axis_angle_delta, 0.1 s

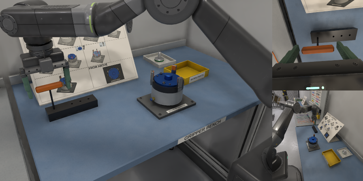R 607 475 107, 0 0 -100, -2 -100 0, 104. Base. Camera -38 579 459, 72 -48 -51, -55 -84 1

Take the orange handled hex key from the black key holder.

position: 0.0 0.0 -1.0; rotation: 0.67 -0.58 0.46 0.1
base: 0.0 0.0 0.0
